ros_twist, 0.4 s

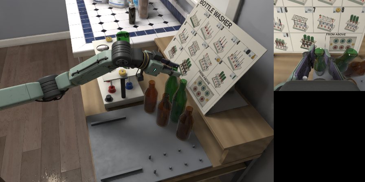R 1034 19 1011, 86 0 -50, 0 -100 -1, 26. Base. Camera 689 -602 1582, 21 68 -70, 96 -29 1

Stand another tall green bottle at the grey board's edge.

twist: {linear: {x: 0.002, y: -0.003, z: 0.113}, angular: {x: 0.00, y: 0.00, z: 0.00}}
gripper: {position: 0.016}
cmd_vel: {linear: {x: 0.000, y: 0.000}, angular: {z: 0.000}}
